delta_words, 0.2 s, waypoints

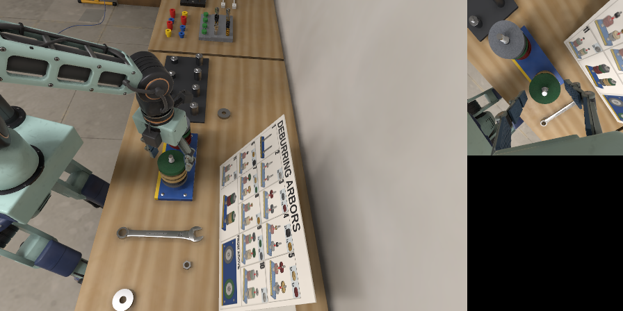R -114 606 389, 3 100 5, 93 -1 -36, 92. Base. Camera 758, 7 83 56, 100 -9 0

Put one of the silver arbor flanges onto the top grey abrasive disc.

R right 9 up 28 away 21 cw 1
